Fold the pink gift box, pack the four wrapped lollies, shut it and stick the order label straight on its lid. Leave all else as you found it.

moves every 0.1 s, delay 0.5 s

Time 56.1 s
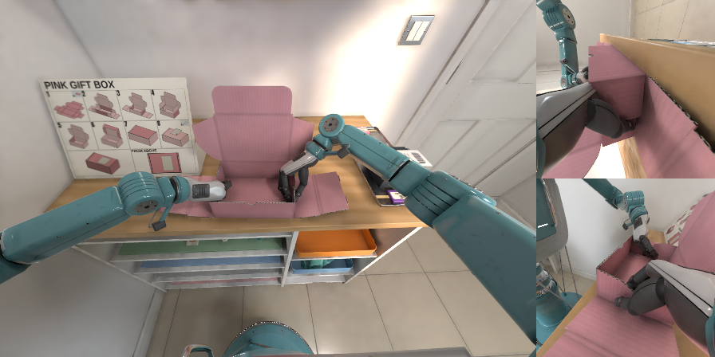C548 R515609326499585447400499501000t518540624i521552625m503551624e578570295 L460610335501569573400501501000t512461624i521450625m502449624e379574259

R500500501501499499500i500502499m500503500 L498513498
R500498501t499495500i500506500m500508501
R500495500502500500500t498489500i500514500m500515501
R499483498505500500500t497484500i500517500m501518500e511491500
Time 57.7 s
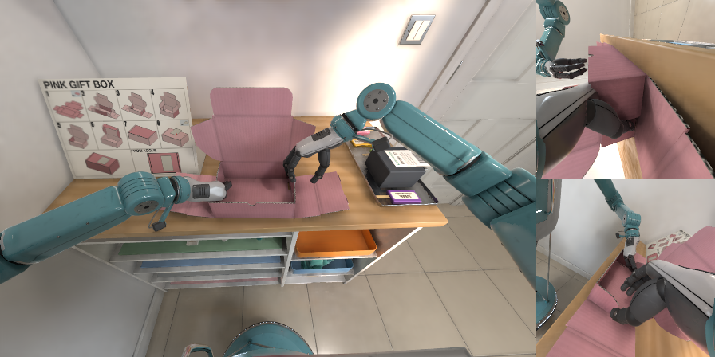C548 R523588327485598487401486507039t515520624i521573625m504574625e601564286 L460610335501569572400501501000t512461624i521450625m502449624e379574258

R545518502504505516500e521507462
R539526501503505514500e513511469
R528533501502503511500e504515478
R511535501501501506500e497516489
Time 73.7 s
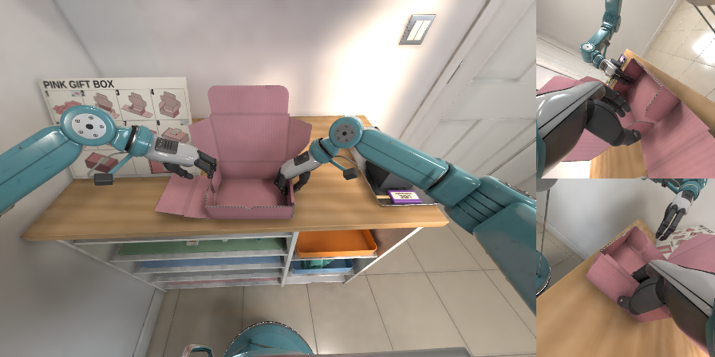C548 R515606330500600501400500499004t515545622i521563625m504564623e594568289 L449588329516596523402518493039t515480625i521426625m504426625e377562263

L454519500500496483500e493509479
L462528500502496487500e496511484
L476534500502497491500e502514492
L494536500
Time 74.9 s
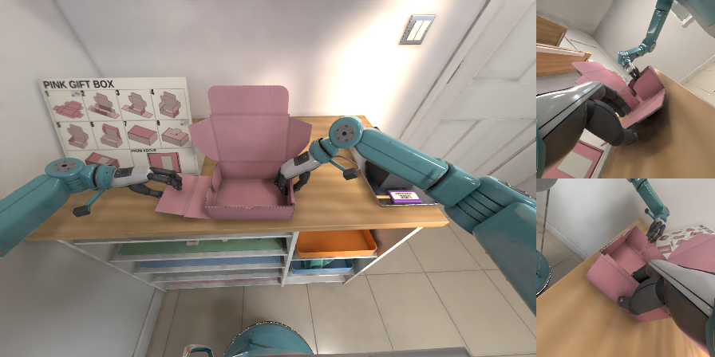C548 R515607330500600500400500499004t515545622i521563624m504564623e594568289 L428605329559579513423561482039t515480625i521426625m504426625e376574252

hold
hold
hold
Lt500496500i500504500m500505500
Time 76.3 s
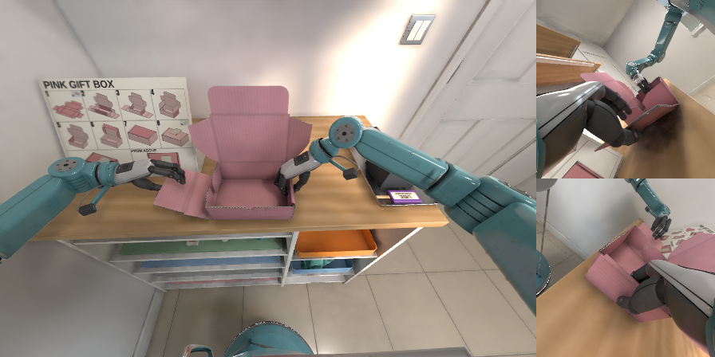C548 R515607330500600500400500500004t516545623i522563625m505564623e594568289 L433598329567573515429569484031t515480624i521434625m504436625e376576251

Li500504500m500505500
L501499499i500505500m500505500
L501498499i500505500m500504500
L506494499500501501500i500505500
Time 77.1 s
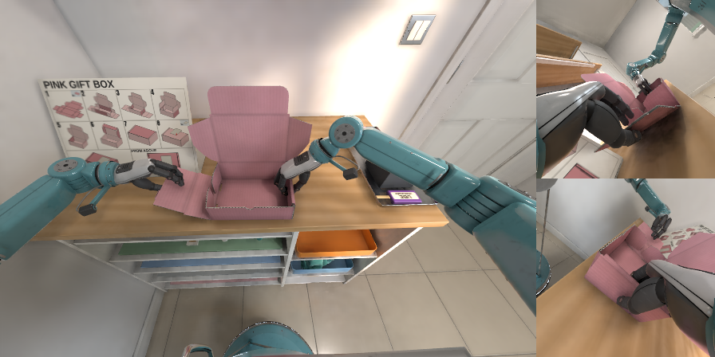C548 R515607330500600500400500499004t516545623i522563625m505564623e594568289 L434597329568572515430569484020t515481624i521444625m504448625e376575251

L529483502498506515500t503468488i498516491m501509495e505483523
Rt503525487i498486494m500491495 L530487501498505516500t503477491m501508496
L529490501498505517500t503475489i497515493m500512495
L529492502498504517500
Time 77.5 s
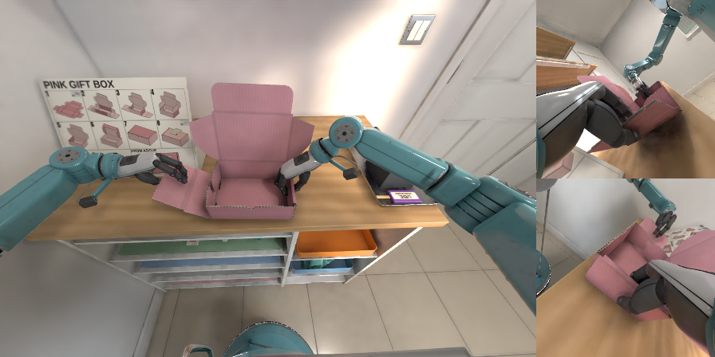C548 R515607330500600500400500500004t516544623i522562624m505563622e594568289 L441591329563577510424564488010t515475624i521450624m504451624e377572255

L528494502499503516500t503474489i497517492m499512494
L518497501500501510500
hold
hold
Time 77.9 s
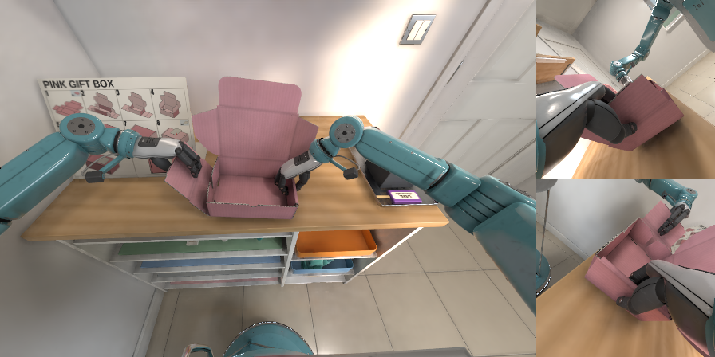C548 R515606330500600500400500499004t515543623i521562624m505563622e594568289 L452585329543590503410543493000t516466622i522454622m507453624e380565266

hold
R499501500 L500504500
R499502499 L499508500
R499503500 L498511500
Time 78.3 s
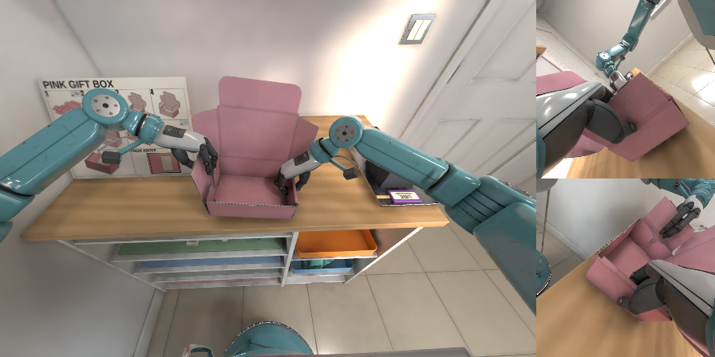C548 R515606330500600500400500499004t515544623i521562624m505562622e594568289 L459584329528596501404529495000t516467622i521455623m504454624e384561273

R500504500 L498510500
R500505500 L498510500
R501505500499500499500 L499510500
R501505499
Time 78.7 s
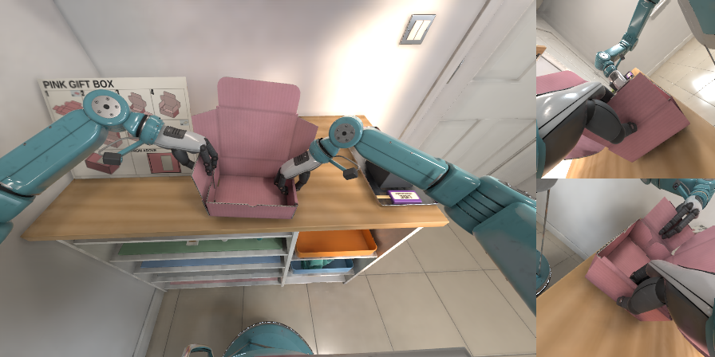C548 R515606330500600501400500499004t515544623i521562624m505563622e594568289 L459586329529596501404529495000t516467622i521455623m504454624e384562272

L500502501
Li498517490
Rt503523489m500489495
Lt502480493i498513493m502509495
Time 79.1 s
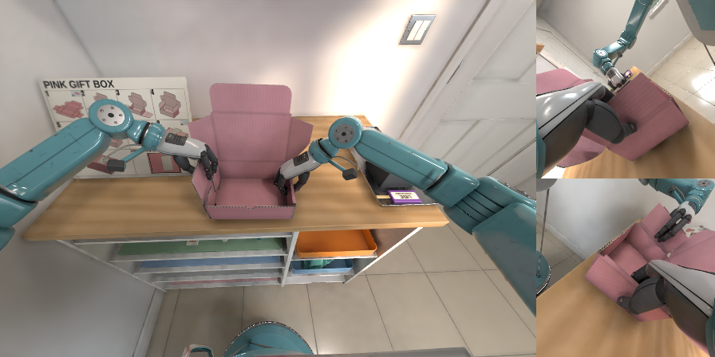C548 R514607330500600500400500499004t515545623i521563624m505563622e593568289 L458590329529596502404529495000t516467622i521455623m504454624e384564271

L499500500500500499500t501493498i500504498m501503498
L498500499500499499500t500501500i500499500m500499500
L497499498500498499500i500498500m500498500
L498499497500498498500t500501500i500498500m500498500
L498499497t501501500i500498500m500498500
L495498498500499497500t501504500i500492501m500493500
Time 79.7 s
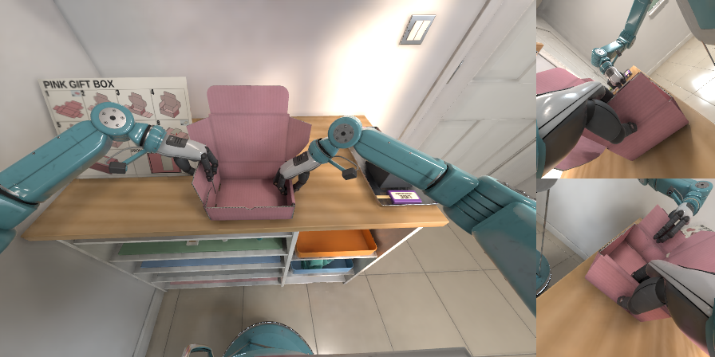C548 R514607330500600500400500499004t515545623i521563624m505563622e593568289 L458590329529596502405529495000t516468623i521455623m503455624e384564271

L486493499501497492500t501511500i500483501m500481501
R501505500 L476489498501496487500t500517500i500482501m500478501e484501478
L470490498502495484500t500516500i500483501m501484500e484503474
L467496499502495482500t500511501m501492500e486507472
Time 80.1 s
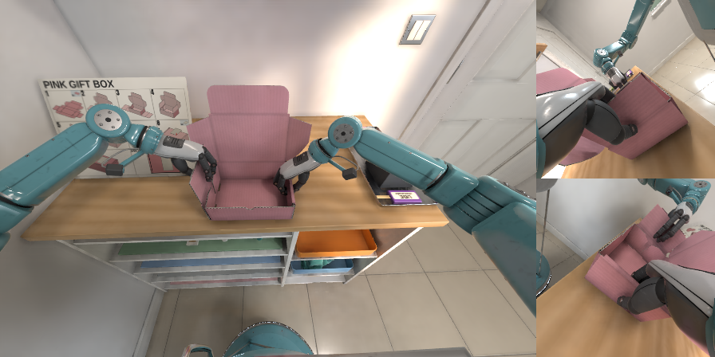C548 R514607330500600500400500499004t515544623i521563624m505563622e593568289 L457590328531595502405531493003t515470623i521453623m503452625e382565269

L465504499503495482500t500502501
L463510499503495483500t500496501
L458513499503494485500t500494500
L454514500502493488500t500494500e498513480
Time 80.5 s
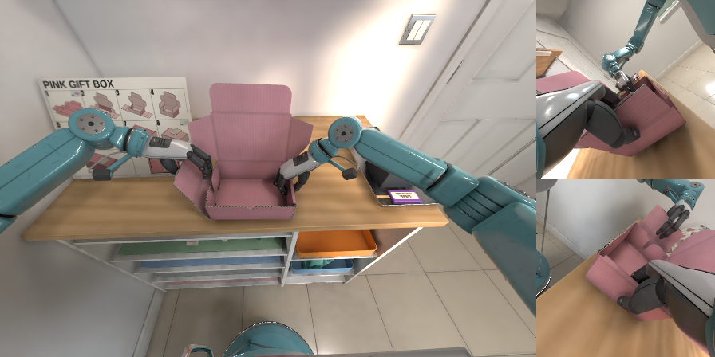C548 R514607330500600500400500499004t515544623i521563624m505563622e593568289 L450586327544590505411544489036t515484623i521435624m503432625e377566261

L454511500501493492500t500495500e502515486
L459509499501495495500t500495500e505515492
L475517496501498496500t500495500e508517495
L493525494501499496500e511522496
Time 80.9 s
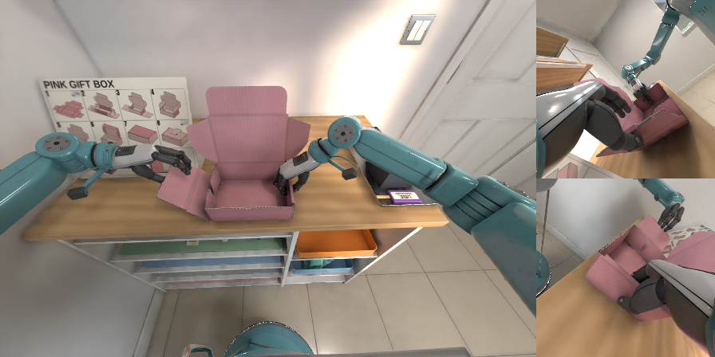C548 R514607330500600500400500499004t515545623i521563624m505563622e593568289 L436588327564575513426566485045t515488624i521428625m504427625e373570250

L511526496501500495500e514525496
L522521498501500495500e514522497
L528512500501501496500e512516498
L531503501501501496500e509511499
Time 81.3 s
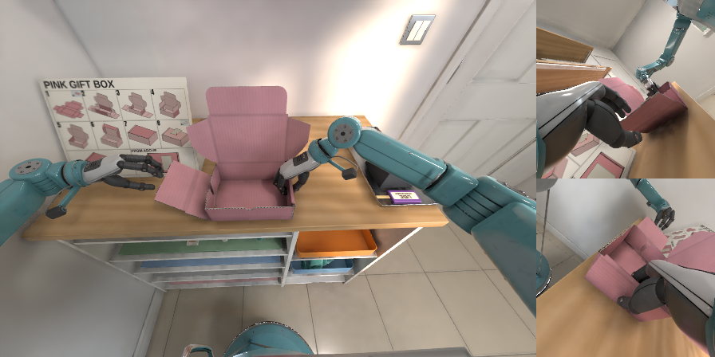C548 R514607330500600500400500499004t515544623i521563624m505563622e593568289 L417592327571567522436575481039t516482624i521428625m504427625e375577246

L531494501501502497500
L529488502500503498500
Rt504523488i500486495m500489494 L527486502500503499500
L526487502500504500500
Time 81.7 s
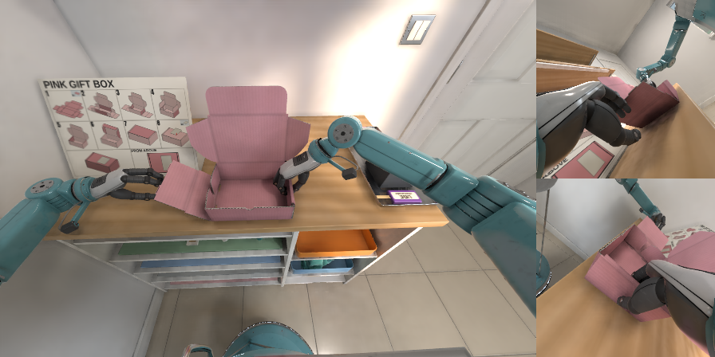C548 R514607330500600500400500499004t515544623i521563624m505563622e593568289 L423601325576561523442579482037t516479624i521428625m504427625e380586244

L525489502500505500500
L523491503500505500500
L522494503500505500500
L521497503500505500500
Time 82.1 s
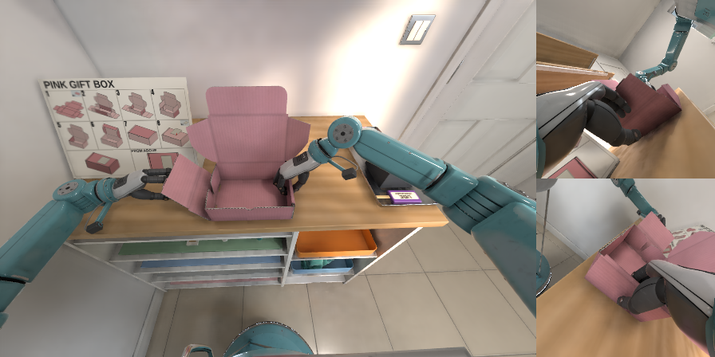C548 R514607330500600500400500499004t515544623i521563624m505563622e593568289 L436598326579558521444582485037t516479624i521428625m504428625e383588246

L519499502500505500500
L517500502500505500500i500498501e506499511
L516502501500505504500
L516505502499505508500
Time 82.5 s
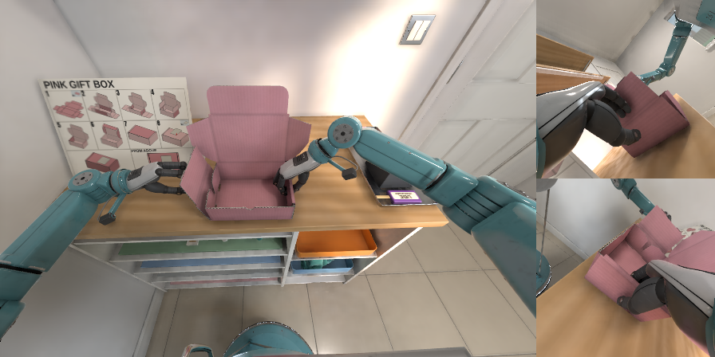C548 R514607330500600500400500499004t515544623i521562624m504563621e593568289 L446594326580558515443582489037t516479624i521428625m504428625e386589251

L516507502499505513500i500494501
L513508502499505517500i500493501
L509508502499504519500i500494501
L506507501499502519500i500499500
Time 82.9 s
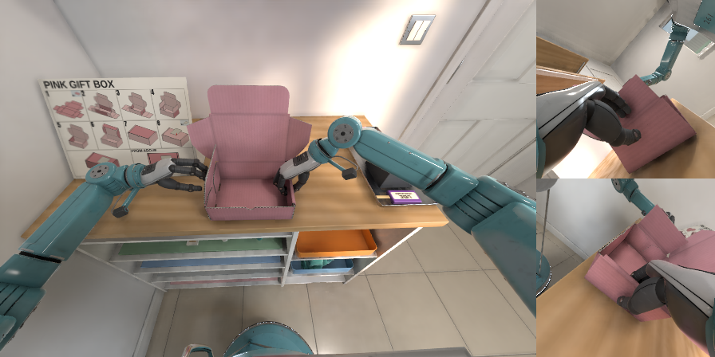C548 R515607330500600500400500499004t515544623i521562624m504563621e593568289 L453593327581558509442581493035t516479624i521431625m504427625e389589256

L504506500499501519500i500502500
L502504500499500519500
L501506500499500519500m500501501
L501509500498500520500m500502501
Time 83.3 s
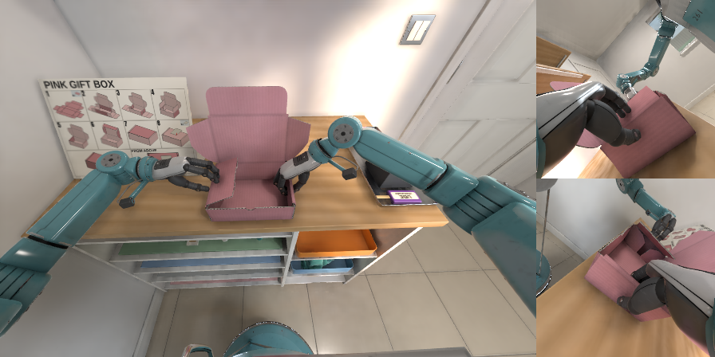C548 R515607330500600500400500499004t515544623i521562624m504563621e593568289 L458596327568573503427568497037t516479624i521426626m504428625e389584262

L500511501498500520500i500502499
L499513501498500519500m500503502
L499513500498500513500i500502499m500503502
Li500502500m500503501
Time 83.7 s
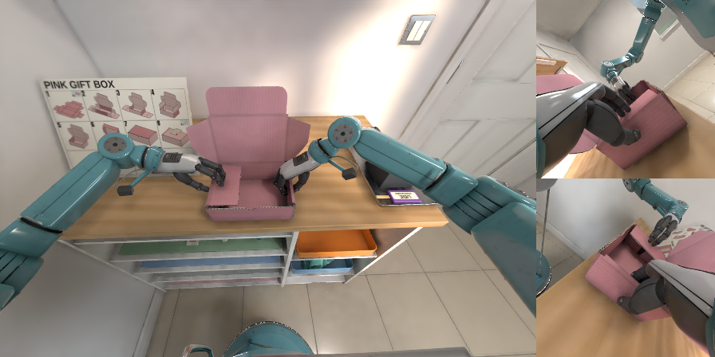C548 R515607331500600500400500499004t515544623i521562624m504563621e593568290 L459597328547588502412547497039t516479624i521426626m504425625e387577266

L499501500500500502500
Lm500502500
hold
L500502501500500501500m500502499
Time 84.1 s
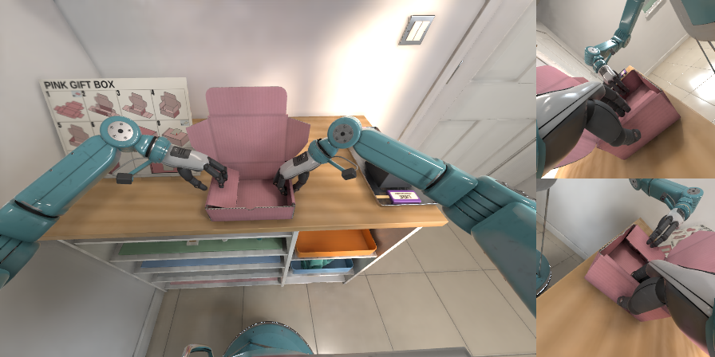C548 R514607331500600500400500499004t515544623i521562624m504563621e593568290 L458599327523597501403523497037t516479624i521427625m504427626e388573271

L502506501500499505500i501501500e501495504
L503510501499499510500
L503513501499500512500
L503513501499500512500
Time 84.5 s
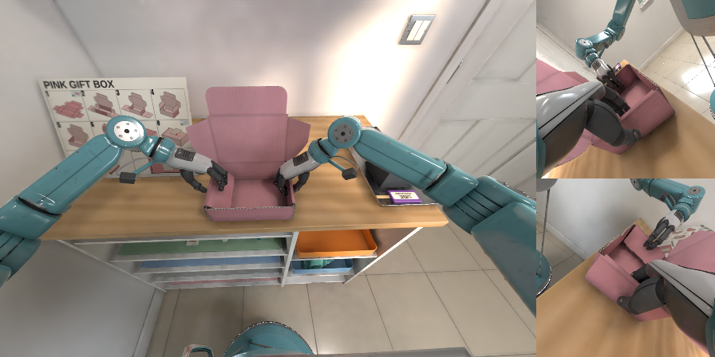C548 R514607330500600500400500499004t515544623i521562624m504563621e593568289 L458600327521598500402521497037t516479624i521428625m504427626e388572271

L502513500500500512500
L501512500500500511500i499500500
hold
Lm500500499
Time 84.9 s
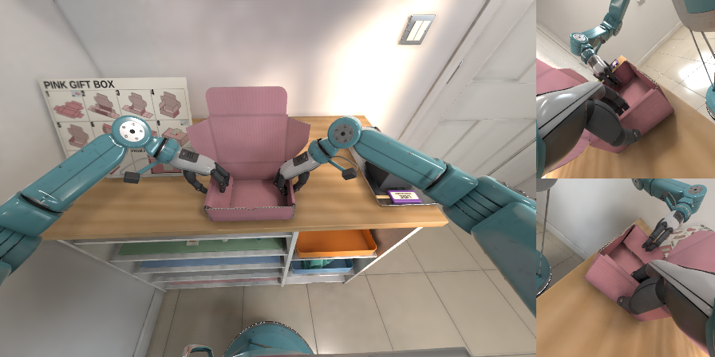C548 R514607331500600500400500499004t515544623i521562624m504563621e593568290 L459602328511599500401511496036t516479624i522428625m504428625e389570274

hold
hold
L499501501500500499500t499497500m500500501
L498501501500500498500t499495500i500499500m500499501
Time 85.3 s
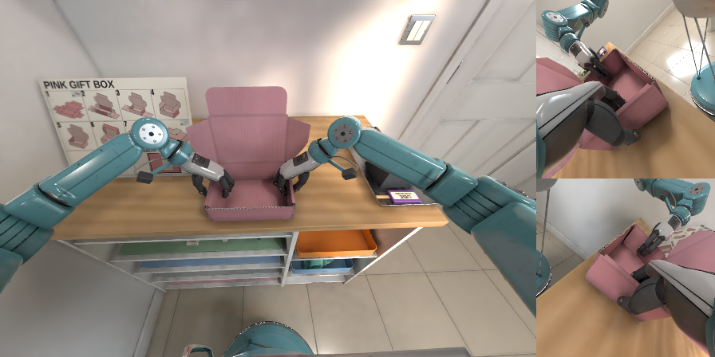C548 R514607330500600500400500499004t515544623i521562624m504563621e593568289 L459607327495600500400495496036t516479624i521428625m504428625e392569277

L497501500500500497500t500495500
L497501500500500496500t500496500
L498500500500500495500t500496500
L498500501500500495500t500496500
L498500501500500495500t500496500
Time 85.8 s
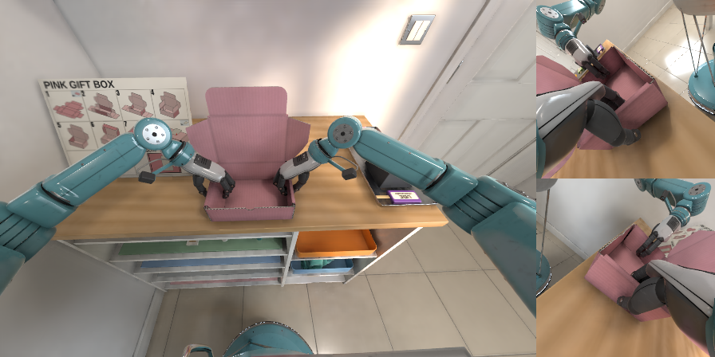C548 R514607330500600500400500499004t515544623i521562624m504563621e593568289 L459607328496600500400496496036t515478624i521427625m504427625e392570276

L498499500500500495500t500497500i500501500
L498499500500500495500t500497500
L499499500500500495500t500497500
Rt505523488i499487496 L499499501500500495500t500497500i500501500
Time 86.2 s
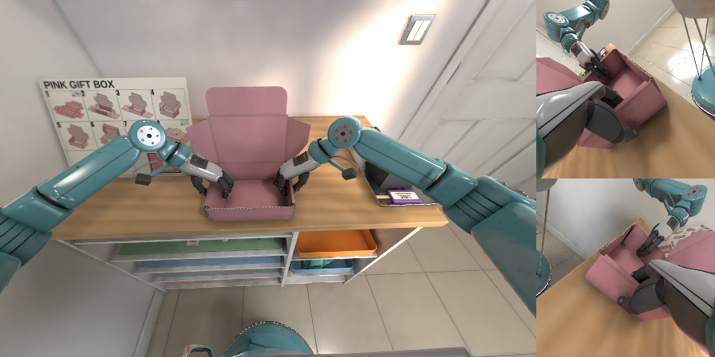C548 R514607330500600500400500499004t515544623i521562624m504563621e593568289 L458607327502600500400502497032t515472624i521425625m504425626e390571274

L499499501500500495500t500497500
L499501501500500500500t500497500
L500501501500499504500t500501500
L501501500500500507500t501490496i500509498m500506498
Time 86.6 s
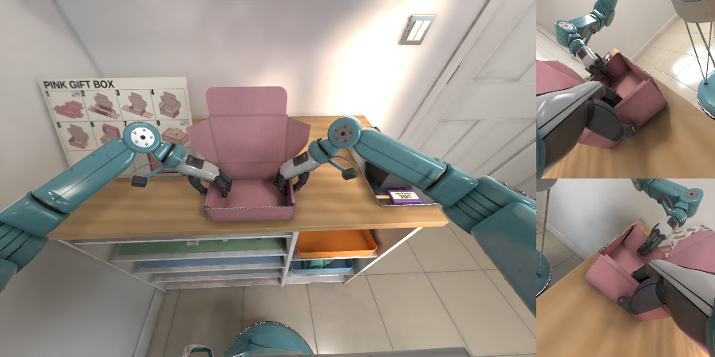C548 R514607330500600500400500499004t515544623i521562624m504563621e593568289 L458607327510600500401510497028t515468624i521425626m504425626e389572272

L501502500500500507500t502477491i499518496m500511497
L502502501500500507500t504470485i499522494m500513496
R501505499500500500500 L503501500499500506500i499517495m500509497
L502500500500500504500t504472486i500517495m500508498
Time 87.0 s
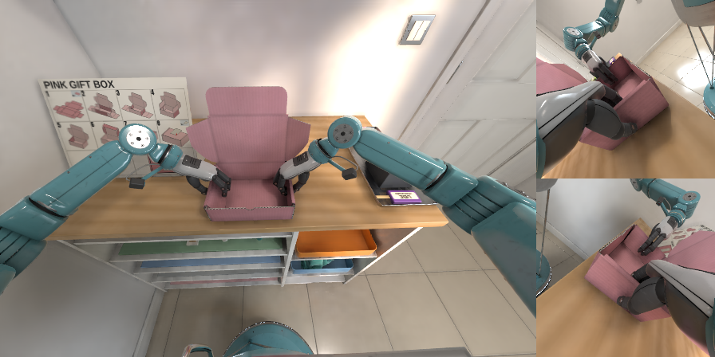C548 R515607330500600500400500499004t515544622i521563624m504563621e593568289 L458606328513599500401513496026t516465624i521425626m504425626e389572272

Li500514496
Lm500504499
Lt503475487i499512496m500505498
R500504500 Lt503474487i499513496m501506498
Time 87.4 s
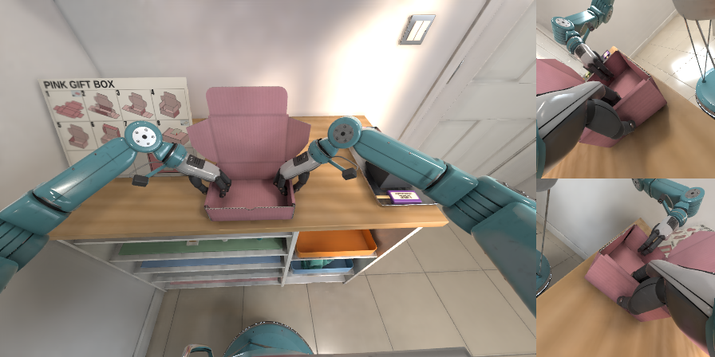C548 R515607331500600500400500499004t515544623i521562624m504563621e593568289 L458607328502600500400502496012t516460622i521434624m504433624e391571274

R500500500 L503497500
R500496499 L503494499
R500492500 L502492499i500514495
R499489500 L501492499m500507497
R498492500 Lt503476487
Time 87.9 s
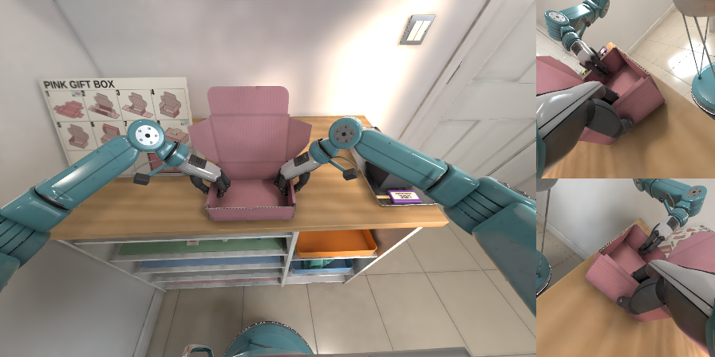C548 R515607330500600500400500499004t515544623i521562624m504563621e594568289 L457607328500600500400500496004t516456622i520438623m504437623e390570274

L501498500
hold
hold
B501496500
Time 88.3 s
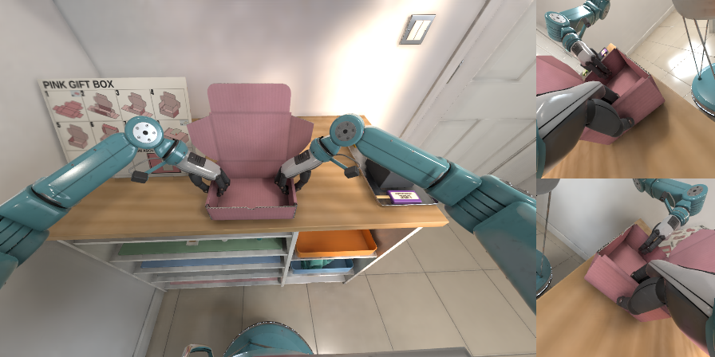C548 R515604330500600500400500499004t516544623i521562624m504563621e594567289 L457604327500600500400500496004t516455622i521437624m505436623e390569275

B506487500
B512475500
R502500502 B517463500
B521454499
B523449499
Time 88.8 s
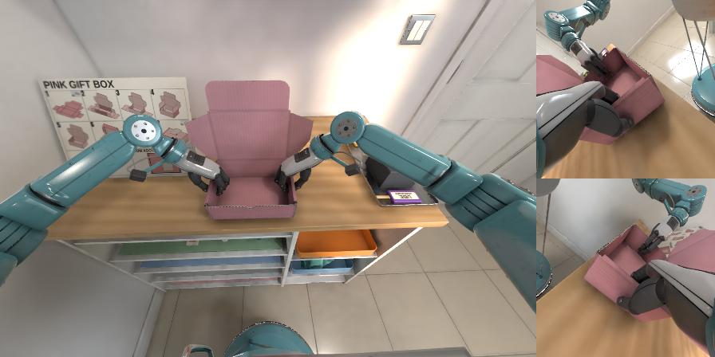C548 R515604330500600500400500499004t516544623i521562624m504563621e594567290 L457604327500600500400500496004t516456622i521437624m505436623e391569275

B524447500
Lt503476488m500508496 B523449500
B521454500
B517463500
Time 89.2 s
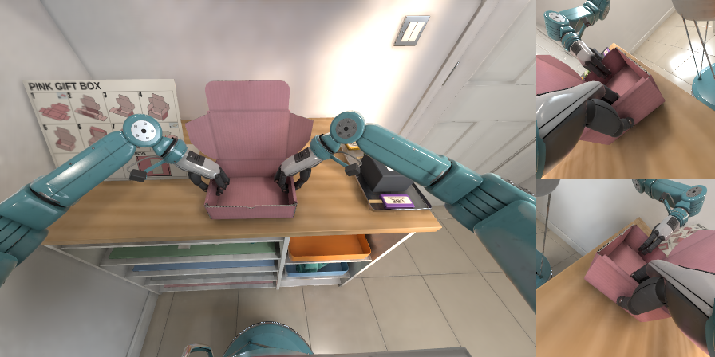C548 R515604330500600500400500499004t516544623i521562624m504563621e597567291 L457604327500600500400500496004t516456622i521437624m505436623e393569276

B512474500
B507486499
L500499499500500500500
hold
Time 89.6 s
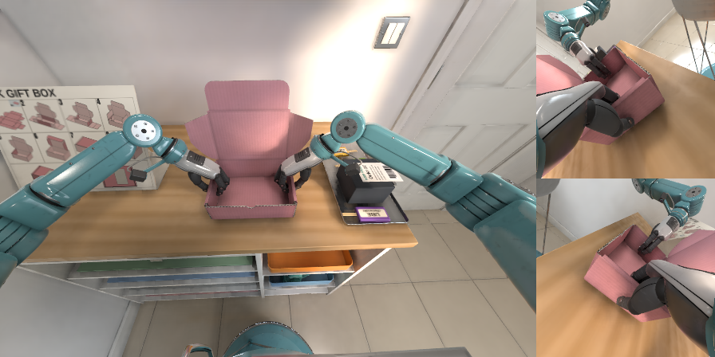C548 R515604330500600500400500499004t516544623i521562624m504563621e596567291 L457604327500600500400500496004t516456622i521437624m504437623e392569276

hold
L501500500
hold
hold
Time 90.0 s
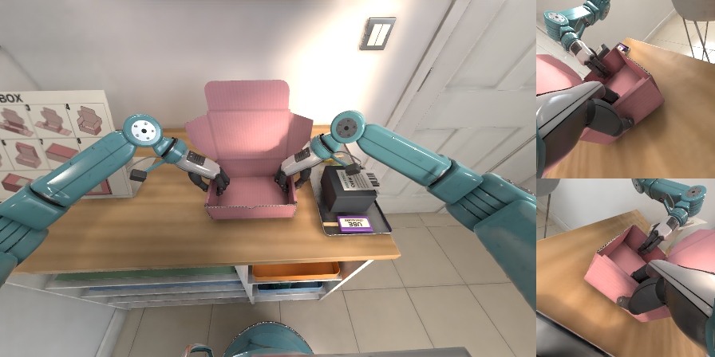C548 R515604330500600500400500499004t516544623i521562624m504563621e593567289 L457604327500600500400500496004t516456622i521437624m504437623e390569275

hold
R494501500 L494501500
R489502501 L489502501
R487503501 L487503501t502477488i500514495m500509496
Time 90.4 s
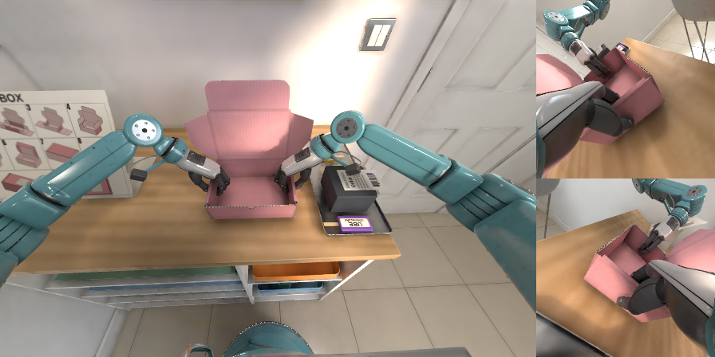C548 R515604330500600500400500499004t516544623i521562624m504563621e594567290 L457604327500600500400500496004t516456622i521437624m504437623e390569275

R489504501 L489504501
R493506500 L493506500
R496508500 L497508500
hold
